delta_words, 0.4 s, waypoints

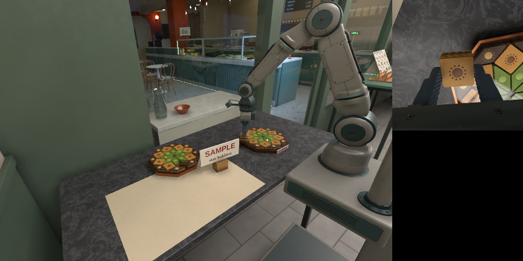R 223 451 867, 0 100 1, 29 -1 96, 44. Base. Camera 1415, -3 44 90, 100 6 0

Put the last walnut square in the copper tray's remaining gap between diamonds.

R left 134 down 2 near 60 ccw 3 close 3 B500500500
